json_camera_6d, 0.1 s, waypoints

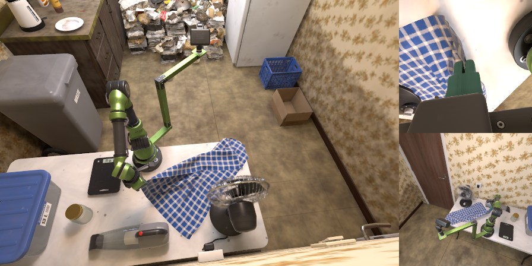R -259 232 894, 11 45 88, -62 -66 42, 2. Camera 1819, 3 -55 -84
{"arm": {"position": [-0.259, 0.232, 0.894], "rotation": [-0.778, 0.594, -0.206, -0.619, -0.665, 0.418], "gripper": 0.002}}

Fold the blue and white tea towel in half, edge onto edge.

{"arm": {"position": [-0.224, 0.234, 0.853], "rotation": [-0.771, 0.570, -0.283, -0.629, -0.618, 0.471], "gripper": 0.000}}
